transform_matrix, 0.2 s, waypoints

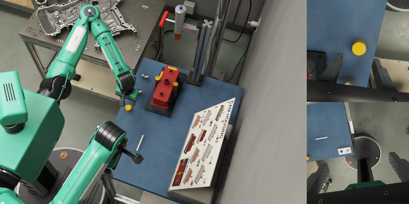R 501 -18 524, 0 0 -100, 0 -100 0, 110. L 338 421 83, -1 0 -100, -100 4 1, 54. Base. Camera 747 -351 1672, -16 45 -88, 94 34 1
right matrix: 1.000 0.000 -0.002 0.501 0.000 -1.000 -0.002 -0.018 -0.002 0.002 -1.000 0.524; gripper: 0.110
left matrix: -0.042 -0.999 -0.005 0.338 -0.999 0.042 0.000 0.421 0.000 0.005 -1.000 0.083; gripper: 0.054
base: 0.000 0.000 0.000

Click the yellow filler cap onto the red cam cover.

right matrix: 1.000 0.000 -0.001 0.501 0.000 -1.000 -0.001 -0.018 -0.001 0.001 -1.000 0.523
left matrix: -0.034 -0.999 -0.006 0.336 -0.999 0.034 -0.002 0.419 0.002 0.006 -1.000 0.067; gripper: 0.053
base: 0.001 0.000 0.000
